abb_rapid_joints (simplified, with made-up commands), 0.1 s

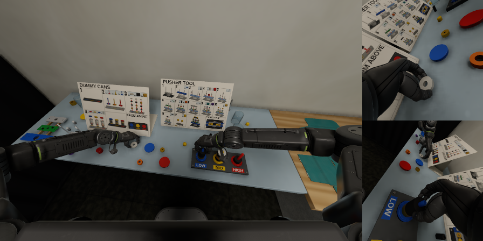R joints 75 54 -110 120 54 -31 17, 406 -106 85, 0 0 -100, 46 89 0, 33, tips 12 13 104, 20 59 105, 5 59 105, -9 35 47, -19 35 42. L joints 64 63 -103 93 96 -20 -30, 478 278 17, 0 0 -100, -68 74 0, 31, tips 13 -17 104, 20 -60 106, 5 -60 105, -8 -33 51, -18 -33 45. Torso joints 836. Base. Head 0 50. Camera 131 1 652, 64 0 -77, 0 -100 0
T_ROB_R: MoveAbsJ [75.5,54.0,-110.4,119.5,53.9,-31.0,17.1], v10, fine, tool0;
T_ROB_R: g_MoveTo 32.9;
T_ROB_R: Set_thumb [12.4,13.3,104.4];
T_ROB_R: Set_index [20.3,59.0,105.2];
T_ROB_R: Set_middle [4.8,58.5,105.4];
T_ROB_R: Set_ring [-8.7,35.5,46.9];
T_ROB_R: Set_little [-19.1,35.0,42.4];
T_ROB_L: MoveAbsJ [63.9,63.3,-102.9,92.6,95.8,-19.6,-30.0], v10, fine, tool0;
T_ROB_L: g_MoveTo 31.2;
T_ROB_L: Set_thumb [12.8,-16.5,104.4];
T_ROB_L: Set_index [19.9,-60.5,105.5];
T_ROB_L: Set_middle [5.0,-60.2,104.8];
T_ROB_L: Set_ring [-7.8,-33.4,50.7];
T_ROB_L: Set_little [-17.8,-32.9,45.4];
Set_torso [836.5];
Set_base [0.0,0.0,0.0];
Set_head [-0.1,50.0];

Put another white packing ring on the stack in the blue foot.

T_ROB_R: MoveAbsJ [76.0,54.2,-110.4,119.9,54.5,-31.1,16.8], v20, fine, tool0;
T_ROB_R: g_MoveTo 35.6;
T_ROB_R: Set_thumb [12.4,12.4,104.3];
T_ROB_R: Set_index [20.3,61.5,105.2];
T_ROB_R: Set_middle [4.8,61.1,105.3];
T_ROB_R: Set_ring [-9.0,35.6,46.8];
T_ROB_R: Set_little [-18.0,35.2,42.2];
T_ROB_L: MoveAbsJ [68.1,64.4,-104.4,99.6,83.2,-21.7,-14.7], v300, fine, tool0;
T_ROB_L: g_MoveTo 16.3;
T_ROB_L: Set_thumb [13.8,-31.5,101.4];
T_ROB_L: Set_index [18.8,-52.5,104.0];
T_ROB_L: Set_middle [5.0,-54.8,103.2];
T_ROB_L: Set_ring [-7.9,-33.5,48.8];
T_ROB_L: Set_little [-17.2,-32.9,44.1];
Set_base [-0.1,-0.2,0.0];
